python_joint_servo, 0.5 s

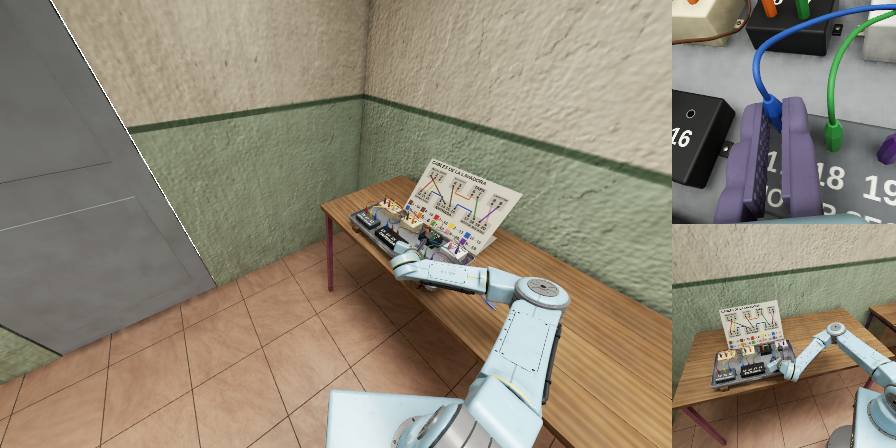R joints 50 91 75 117 53 -116 144, 658 -104 101, 80 -50 -35, -53 -85 0, 9. Torso joints 590. Base. Camera 25 190 747, 76 5 -65, 6 -100 0
arm.servo_j([0.868, 1.588, 1.313, 2.034, 0.927, -2.023, 2.509])
arm.gripper.move(0.009)
torso.move(0.590)
base.move(0.000, 0.000, 0.000)

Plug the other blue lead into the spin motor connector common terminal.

arm.gripper.move(0.000)
